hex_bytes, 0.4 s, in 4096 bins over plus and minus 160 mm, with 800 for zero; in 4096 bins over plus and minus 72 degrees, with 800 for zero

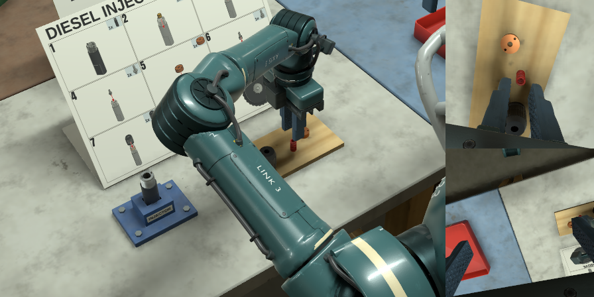R 295 611 886, 0 100 0, -88 0 -47, 110. L 57 915 934, 0 100 0, 53 0 -85, 21. Base. Camera 978, -5 71 70, 100 7 0

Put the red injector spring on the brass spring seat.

8008008008008008000007F980D826800800800CF0800800800
